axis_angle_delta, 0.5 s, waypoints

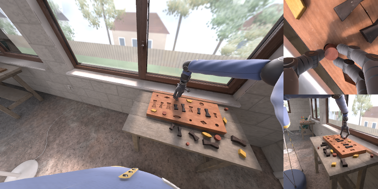R 887 -137 74, 0 0 -100, -82 57 0, 19, tips 0 -23 176, 15 21 178, -15 16 177. Base. Camera 136 20 791, 67 21 -71, 29 -96 0

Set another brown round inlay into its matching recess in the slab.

position: 0.3 -0.3 -0.3; rotation: 0.89 -0.43 -0.15 3.3; gripper: 0.5; thumb: 0.0 1.1 -0.4; index: 0.0 -0.9 -0.3; middle: 0.0 -0.6 -0.2
base: 0.0 0.0 0.1
